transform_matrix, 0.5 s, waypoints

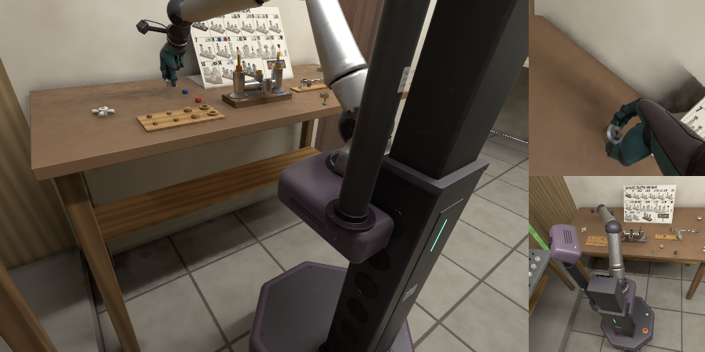R 687 217 891, 0 0 -100, 100 -1 0, 29, tips 15 24 124, 24 68 125, 6 67 125, -10 41 57, -21 41 52. Base. Camera -298 524 1151, 69 -50 -53, -56 -83 5
matrix: 0.008 1.000 0.001 0.687 1.000 -0.008 0.004 0.217 0.004 0.001 -1.000 0.891; gripper: 0.029; thumb: 0.015 0.024 0.124; index: 0.024 0.068 0.125; middle: 0.006 0.067 0.125; ring: -0.010 0.041 0.057; little: -0.021 0.041 0.052
base: 0.000 0.000 0.000

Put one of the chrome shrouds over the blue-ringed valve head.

matrix: 0.000 1.000 0.002 0.639 1.000 0.000 0.004 0.125 0.004 0.002 -1.000 0.972; gripper: 0.014; thumb: 0.017 0.041 0.120; index: 0.023 0.058 0.123; middle: 0.006 0.060 0.123; ring: -0.010 0.044 0.056
